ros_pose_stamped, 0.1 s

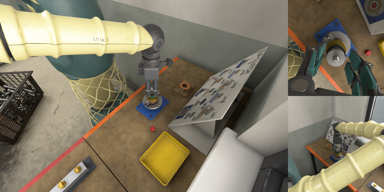R 601 22 139, -1 0 -100, 67 -74 0, 56. Base. Camera 874 -261 588, -47 40 -79, 71 70 -7
pose: {position: {x: 0.6006, y: 0.0218, z: 0.1392}, orientation: {x: 0.933, y: 0.359, z: -0.004, w: 0.000}}
gripper: {position: 0.0555}
base: {forward: 0.0000, left: 0.0000, turn_left: 0.000}

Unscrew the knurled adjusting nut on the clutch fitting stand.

pose: {position: {x: 0.6001, y: 0.0221, z: 0.1400}, orientation: {x: 0.939, y: 0.343, z: -0.004, w: 0.000}}
